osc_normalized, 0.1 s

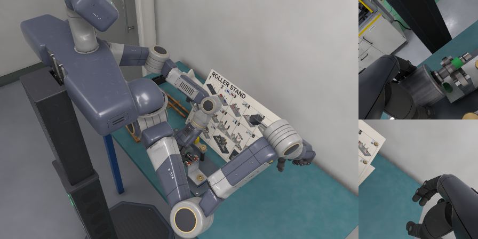R 370 -519 368, 0 0 -100, 100 0 0, 37, tips 15 21 124, 24 73 125, 6 73 125, -10 40 66, -22 39 60. L 284 -121 111, -1 4 -100, 100 -6 -1, 61, tips 18 -12 125, 21 -89 127, 4 -87 126, -13 -87 121, -27 -87 109. Base. Camera -227 -776 1130, 42 56 -71, 80 -61 0

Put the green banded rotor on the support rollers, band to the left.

[0.000, 0.000, 0.000, 0.000, 0.000, 0.000, 0.22, 0.000, 0.000, 0.000, 0.000, 0.000, 0.000, 0.000, 0.000, 0.000, 0.000, 0.000, 0.000, 0.000, 0.000, 0.000, 0.000, 0.000, 0.000, 0.000, 0.000, 0.000, -0.35, 0.001, 0.008, 0.001, 0.000, -0.003, 0.006, 0.000, -0.009, 0.000, 0.000, -0.015, 0.000, -0.006, -0.020, 0.000, 0.000, 0.000, 0.000]
